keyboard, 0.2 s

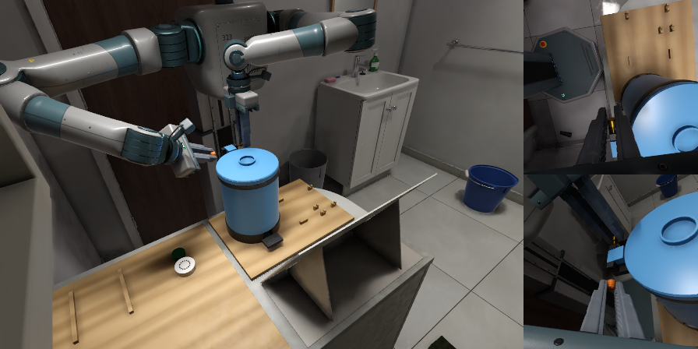R -176 412 726, 36 54 76, 41 64 -65, 13. L -75 408 795, 0 100 0, 53 0 -85, 12. Base. Camera 655, -3 56 83, 100 5 0

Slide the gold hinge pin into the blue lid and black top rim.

R> x13 L> a5 f1 s3 x12
